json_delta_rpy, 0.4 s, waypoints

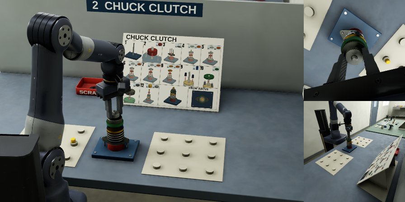R 419 -164 154, 0 0 -100, -69 73 0, 33. Base. Camera -1091 -385 1012, 88 5 -47, 6 -100 0

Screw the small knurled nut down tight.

{"arm": {"position": {"x": -0.4, "y": 0.2, "z": -0.2}, "rotation": {"roll": 0.0, "pitch": 0.0, "yaw": -49.8}, "grip": 0.19}, "base": {"forward": 0.0, "left": -0.1, "turn_left": 0.0}}
